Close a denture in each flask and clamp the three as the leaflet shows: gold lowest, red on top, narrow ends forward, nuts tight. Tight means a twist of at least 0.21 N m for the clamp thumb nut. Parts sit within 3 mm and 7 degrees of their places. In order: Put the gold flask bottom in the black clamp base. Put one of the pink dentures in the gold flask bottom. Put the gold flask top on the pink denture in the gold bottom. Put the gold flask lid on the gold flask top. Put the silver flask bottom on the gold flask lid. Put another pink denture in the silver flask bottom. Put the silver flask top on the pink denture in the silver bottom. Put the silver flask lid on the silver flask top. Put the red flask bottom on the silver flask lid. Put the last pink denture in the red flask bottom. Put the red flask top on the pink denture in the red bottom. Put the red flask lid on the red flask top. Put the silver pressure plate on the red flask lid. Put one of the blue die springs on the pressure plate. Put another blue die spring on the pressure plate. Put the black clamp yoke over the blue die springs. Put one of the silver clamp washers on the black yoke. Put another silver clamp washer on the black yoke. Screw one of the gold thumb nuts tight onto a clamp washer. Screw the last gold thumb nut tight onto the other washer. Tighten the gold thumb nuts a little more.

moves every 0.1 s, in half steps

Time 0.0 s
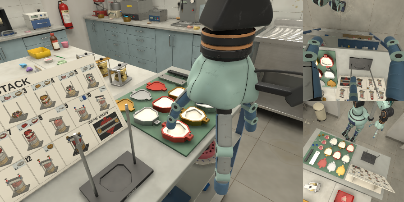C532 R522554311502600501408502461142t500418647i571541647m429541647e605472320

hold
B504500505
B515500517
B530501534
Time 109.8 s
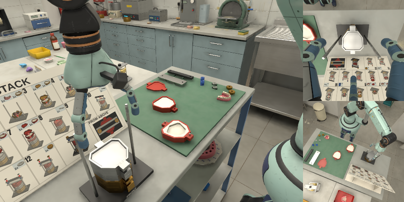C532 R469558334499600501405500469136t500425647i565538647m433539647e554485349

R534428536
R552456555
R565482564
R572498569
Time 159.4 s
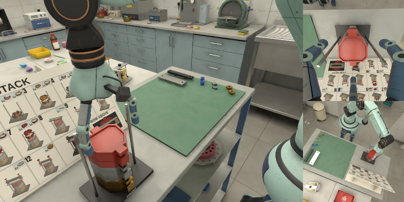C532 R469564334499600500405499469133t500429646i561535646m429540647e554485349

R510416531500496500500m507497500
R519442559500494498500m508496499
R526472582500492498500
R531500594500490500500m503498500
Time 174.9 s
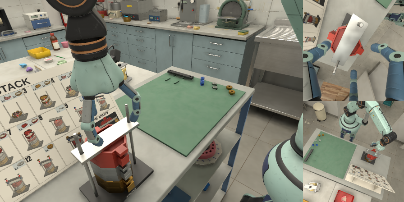C532 R473560331503600502574500432095t500436646i545526646m456526646e556484348

R521422539502522500500m494503500
R538450567500538502500
R551486589500548502500
R555510595500552500500
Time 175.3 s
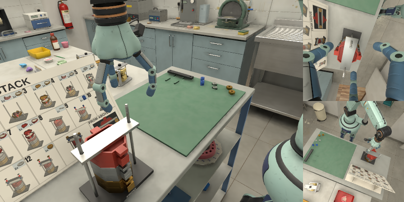C532 R481549345502600502554501416100t500442647i549529647m450529646e566478354

R553520591502552500500
R553526593502552500500
R555526595502552500500
R553528593502552500500
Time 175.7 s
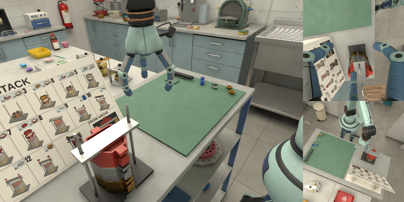C532 R494555368502600501511501401100t500442647i550529647m450529646e577473360

R551530589502550500500
R554530587502550500500
R555530590502552500500
R555532592502552500500
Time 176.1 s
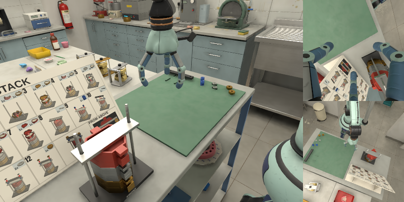C532 R505561385501600501477501403100t500442647i550529647m450529646e584471364

R553532591502552500500
R553530593502552500500
R553526591502550500500
R555528593502552500500
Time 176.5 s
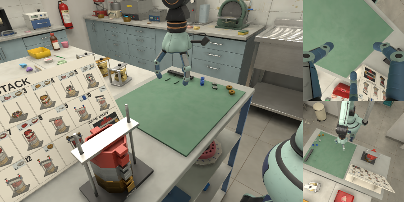C532 R518568408501600500438501422100t500442647i550529647m450529646e586471367

R555528595502552500500
R554532597502552500500
R552534597502552500500
R551532593502550500500
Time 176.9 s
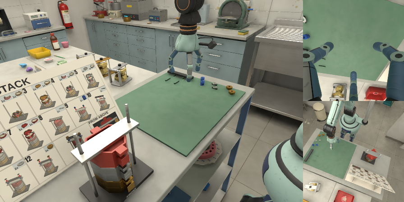C532 R530575429501600500412500452100t500442647i550529647m450529646e586472374

R553532593502552500500
R553530593502552500500
R553530591502550500500
R553532591502550500500
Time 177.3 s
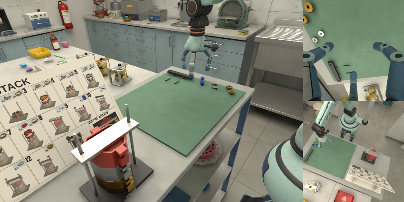C532 R542582449500600500401500490100t500442647i550529647m450529646e584476384

R551530591502550500500
R549530591500552498500
R549532591500552498500
R549534593502550500500
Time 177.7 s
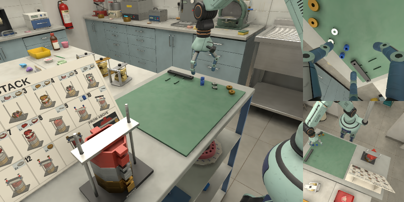C532 R553589469500600499404500529100t500442647i550529647m450529646e584483398

R550538585502548500500
R538546563502536500500
R525552541502522500500
R511544522502512500500
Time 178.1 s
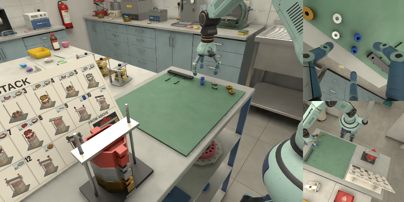C532 R561599482500600499414500551100t500442647i550529647m450529646e585492410

R503530508
R500514502
hold
hold
R498506500t500507500i496497500m506496501
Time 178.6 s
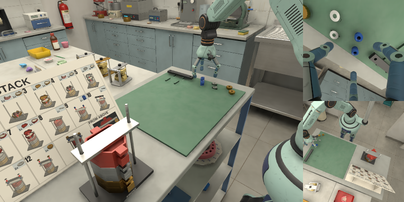C532 R561602482500600500414500552100t500442647i550529647m450529646e584494412

R496512500t500514500i490494500m511493501
R494516499t500512500
R496518500i490494500m510494500
R498520500t500511500i490494500m510494500
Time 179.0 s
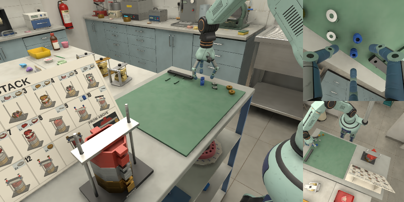C532 R560604482500600500414500552078t500454647i541524647m459523647e583495413

R498518500t500511500i489494500m511494500
R500514500t500512500i489494500m511494500
R500512500t500512500i489494500m512494500
Rt500502500i497498499m503498499
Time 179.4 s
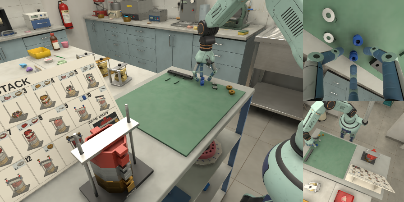C532 R560608482500600500414500552048t500468647i528516647m473516647e583497414

Rt500507498i492495497m509495497
Rt500502499i497498499m503498499
Rt500508498i492495497m509495497
Rt500502501i499499501m500500501
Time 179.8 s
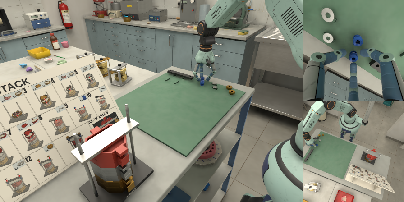C532 R560609482500600500414500552035t500474645i522513645m479512645e583497414

Rt500502500i497498500m503498500
Rt500501501i500500502m500500502
Rt500503501i498499501m502499501
Rt500503501i498499501m503499501
Rt500504500i496498500m504498500
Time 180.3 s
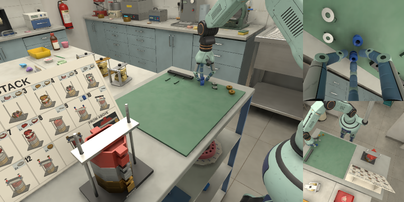C532 R560609482500600500414500552029t500477647i520511646m481511646e583497414

Rt500505500i496498500m504497500
Rt500505500i496498500m504497500
Rt500505500i496498500m504497500
Rt500505500i496498500m505497500
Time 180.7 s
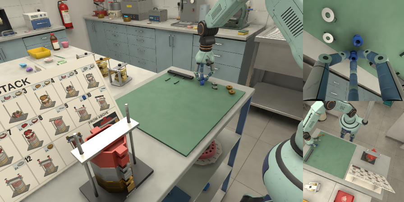C532 R560609482500600500414500552018t500483647i515509647m486508647e583497414

Rt500500499i496498500m500500499
Rt500503498i496498498m505497497
R500502500t500508496i490494495m511494494
Rt500511495i489494493m513493493
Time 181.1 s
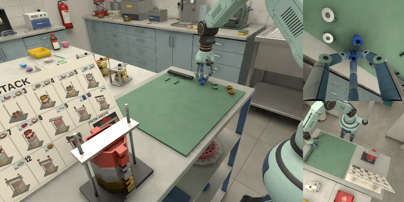C532 R560609482500600500414500552016t500483646i514508647m487508646e583497414

Rt500510496
hold
Ri490494494
R500498500m511493494
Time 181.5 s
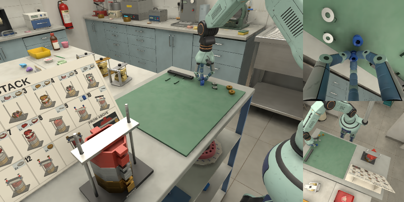C532 R560609482500600500414500552015t500484646i513508646m487508646e583497414

R498492500
R496482498
R495468493
R490454485500498498500
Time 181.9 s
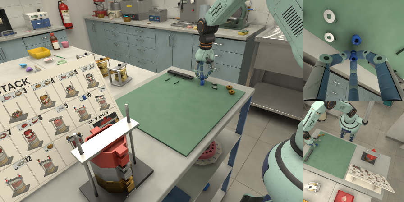C532 R559606482500600500414500552015t500484646i513508646m487507646e583495412

R476450465500494498500
R463454443498492500500
R455458426498490500500
R452464417500488500500i489493494m512492493
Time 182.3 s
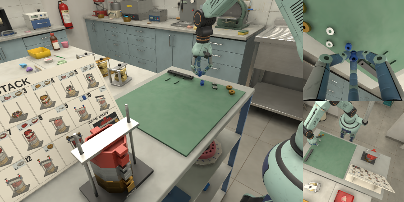C532 R552595470500600500411500546015t500484646i513508646m487507646e582487402

R448468417500486500500t500511495i488492493m514491492
R444470416498486500500t500512494i486491492m515490491
R442470414498488500500t500513494m516490491
R444472412498486502500i485491491
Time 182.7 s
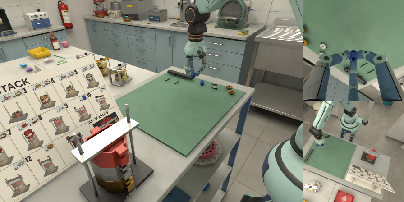C532 R540588451501600501407500537014t500484646i513508646m488507646e581480389

R446472415498486502500
R444470414498488500500
R442466416498488500500
R444466416498486500500
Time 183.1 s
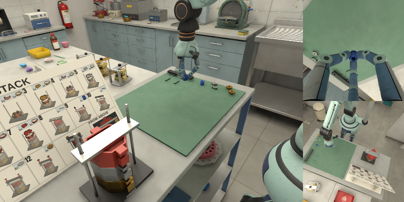C532 R527581433501600501404500528014t500484646i513508646m488507646e581476379

R446466415498486502500
R446468415498486502500
R448470417498488500500
R446470415498488500500
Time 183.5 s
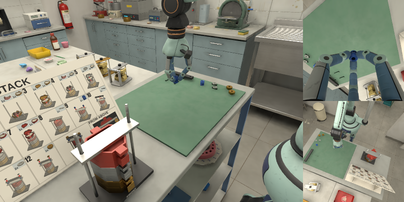C532 R516574414501600500402500518014t500484646i513508646m488507646e582473372

R446468415498486502500
R446466417498486502500
R444466416500486500500
R444472416500486500500
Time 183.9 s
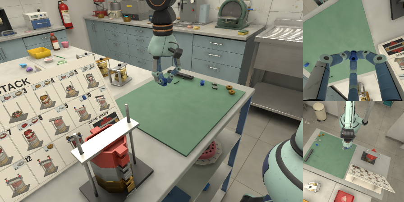C532 R504567395500600501400500507014t500484646i513508646m488507646e580473367

R446474415498488502500
R446472415498488502500
R446470417498486500500
R444470416498486500500
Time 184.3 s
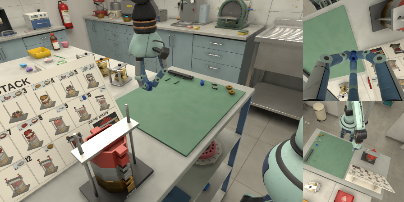C532 R492560376500600501400500498014t500484646i513508646m488507646e574474363

R444472416498486500500i486490492
R444472414498486500500
R444470412498488502500
R442470414500488502500
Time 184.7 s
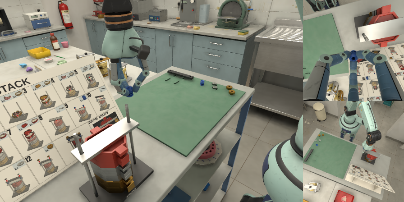C532 R479554358500600500401500488014t500484646i514507646m488507646e565478358

R444468414500486500500
R444470412498486500500
R442474412498486502500
R444484416500486502500
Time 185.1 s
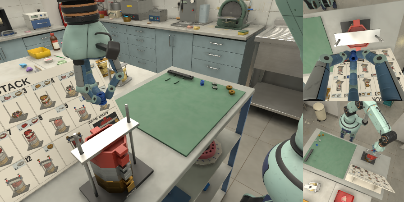C532 R469548341500600500402500479014t500484646i514507646m488507646e553486350

R451500423500488500500
R458514432498490500500
R471522456498494502500
R483524476500496502500t500511495i487492493m513493493
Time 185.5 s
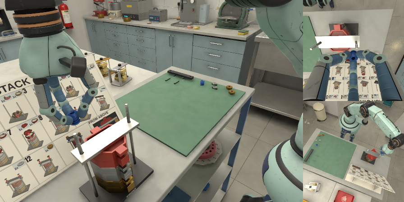C532 R458549324500600500405500470014t500484646i514507646m488507646e542497342

R491520489t500510495i489493494m511494494
R495512495i490493494m510494494
R498506500
R500502500
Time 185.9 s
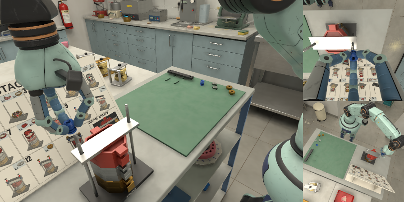C532 R457552323500600500405500469015t500484646i514507646m488507646e541498341

hold
hold
R502502500
R504504500
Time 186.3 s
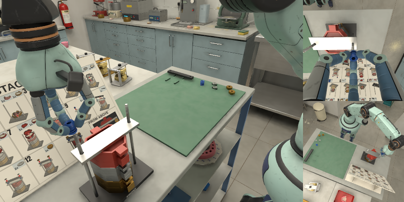C532 R457552323500600500405500469015t500484646i514507646m488507646e541498341

R504508500
R502512500
R500516500
R500522500
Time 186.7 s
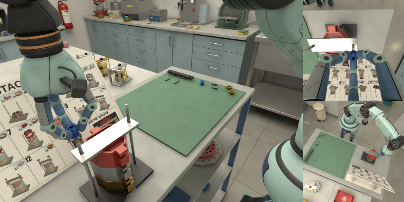C532 R457556323500600500405500469015t500484646i514507646m488507646e542497342

R500532498
R500538498
R500544498
R500542498
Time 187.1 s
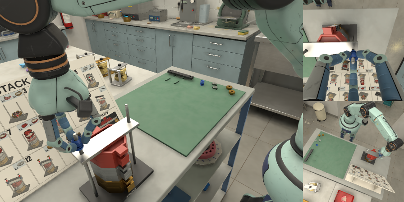C532 R458564322500600500405500469015t500484646i514507646m488507646e542497342

R500530500
R500518500
R500508500t500509496i489494495m510493495
hold
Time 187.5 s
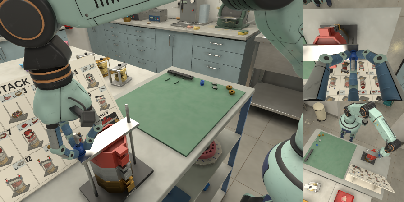C532 R458568322500600500405500470015t500484646i514508646m487507646e542497342

R500502500
Ri489493494
Rt500507497i492495496m508495496
R500500500t500502499i497498499m503498499
Rt500499500i501501500m499501500
R500498500t500497500i503502500m497502500
R500496500t500495500i504502500m496502500
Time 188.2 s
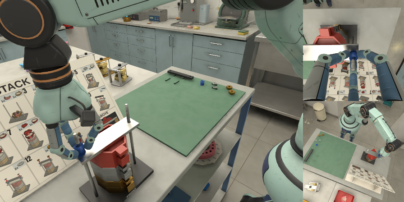C532 R458567322500600500405500469020t500482647i516509646m485508647e542497342

R500490500t500491500i508504500m491505500
R500480500t500494500i505503500m493504500
R500462500
R500446500
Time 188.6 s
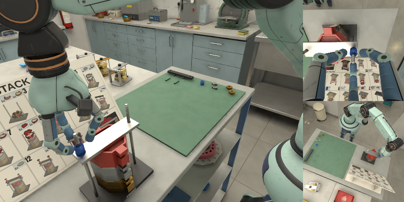C532 R458561322500600500405500469034t500475647i521512646m478512647e542497342

R501424504
R508410513500502500500
R527428540500508498500
R544452566500514498500
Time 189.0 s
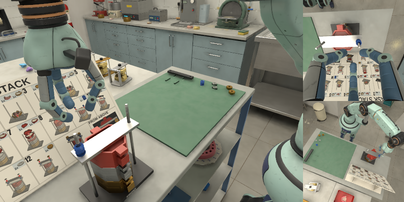C532 R460546326500600500404500472034t500475646i521512646m478512647e545494344

R555476579500518500500
R558492584500520500500
R558500586500520498500
R556506588500520498500
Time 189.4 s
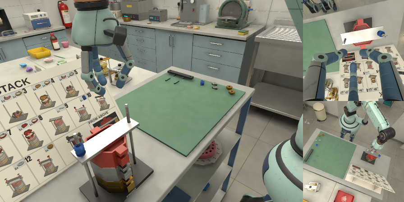C532 R474543347500600499401500488034t500475646i521512646m478512647e559482353

R554516587500520500500
R554524585500520500500
R556528584502520498500
R556530582502520498500
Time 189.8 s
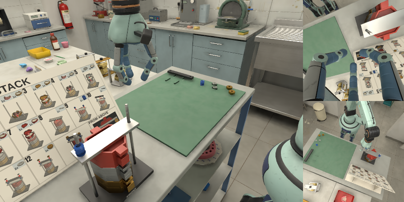C532 R486549366500600499400500503034t500475646i521512646m478512647e571475360

R554530581502520500500
R554530583500518500500
R554530583500518498500
R554532583502520498500
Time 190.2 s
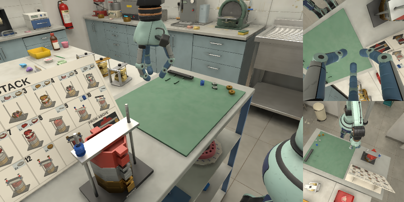C532 R498556384500600499402500518034t500475646i521512646m478512647e579472364

R556532584502520500500
R558532582500520500500
R558532584502518498500
R556532584502518498500
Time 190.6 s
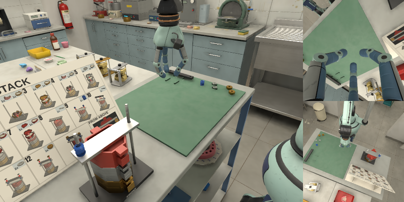C532 R511563402500600499405500532034t500475646i521512646m478512647e585471367

R552534581502520498500
R550536583502520498500
R552536581500518500500
R557534580502518500500
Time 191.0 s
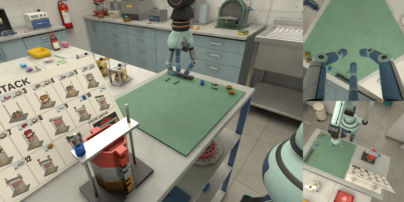C532 R523571420500600499411500545034t500475646i521512646m478512647e585472371

R558534582502520498500
R556534584502520498500
R554534585502520500500
R554532583502520500500
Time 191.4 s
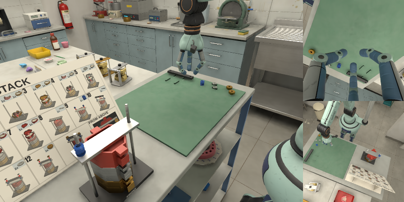C532 R535578439500600499419500559034t500475646i521512646m478512647e585474379

R554532581502518498500
R553534579500518498500
R552534581500520500500
R554536583502520500500
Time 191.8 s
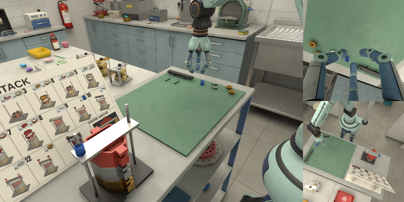C532 R546584454500600499427501568034t500475646i521512646m478512647e584479390

R552540581502518498500
R547544576502516498500
R534548555502512500500
R524554533502508500500
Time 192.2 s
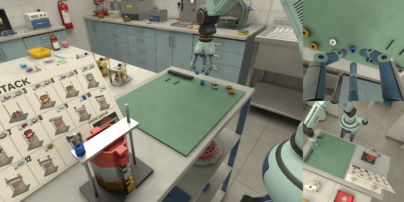C532 R556595471500600499436501577034t500475646i521512646m478512647e584486402

R512546516
R503532504
R500516500
hold
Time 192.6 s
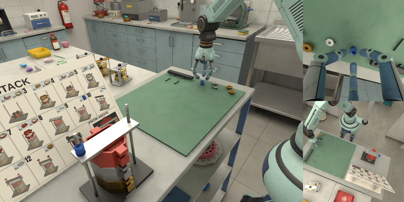C532 R557601472500600500437500578034t500475646i521512646m478512647e583489406

hold
hold
R500512500500502500500
R500524498
R500528500
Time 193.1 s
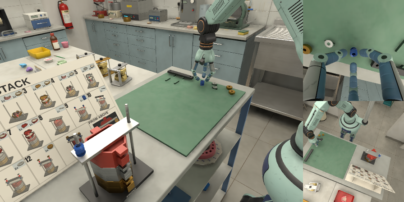C532 R557604472500600500438500578034t500475646i521512646m478512647e583490407

R500526502
R500520500
R500512498
R500506500
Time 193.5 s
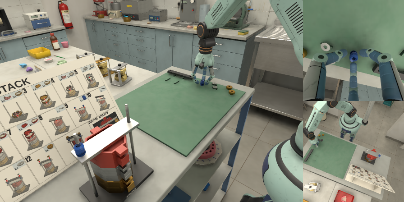C532 R557608472500600500438500578034t500475646i521512646m478512647e582492408

hold
hold
R500500500
Rt500505500i496498500m505498500
hold
